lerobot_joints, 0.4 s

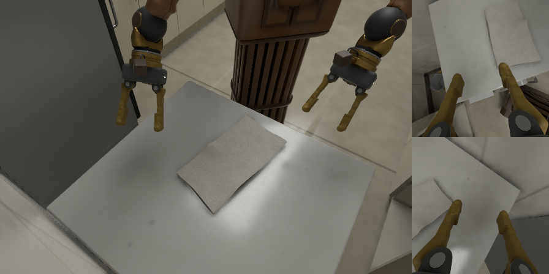R joints 130 -4 -41 118 -45 38 59, 493 -482 139, 64 -26 -72, -37 -93 0, 72. L joints 118 7 47 94 -89 -16 39, 541 -65 129, 38 -52 -77, -80 -60 1, 72. Torso joints 410. Camera 910 -394 595, -61 9 -79, 16 99 -2
{"right_j1.pos": 130.4, "right_j2.pos": -3.5, "right_j3.pos": -41.1, "right_j4.pos": 117.8, "right_j5.pos": -44.8, "right_j6.pos": 38.3, "right_j7.pos": 58.5, "right_grip.pos": 72, "left_j1.pos": 118.1, "left_j2.pos": 7.1, "left_j3.pos": 46.5, "left_j4.pos": 94.2, "left_j5.pos": -89.2, "left_j6.pos": -15.6, "left_j7.pos": 39.2, "left_grip.pos": 72, "t1.pos": 410.2}

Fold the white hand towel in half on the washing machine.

{"done": true}
